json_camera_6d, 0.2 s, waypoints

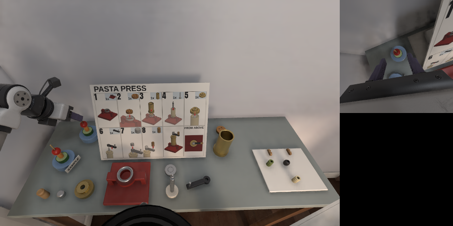R -362 15 604, 7 23 97, 99 10 -9, 58. Base. Camera 1437, 0 -68 -73
{"arm": {"position": [-0.362, 0.015, 0.604], "rotation": [0.116, -0.969, 0.217, 0.991, 0.097, -0.094], "gripper": 0.058}, "base": [0.000, 0.000, 0.000]}

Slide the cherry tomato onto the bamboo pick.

{"arm": {"position": [-0.364, 0.002, 0.545], "rotation": [0.120, -0.969, 0.215, 0.990, 0.102, -0.093], "gripper": 0.066}, "base": [0.001, 0.000, 0.000]}
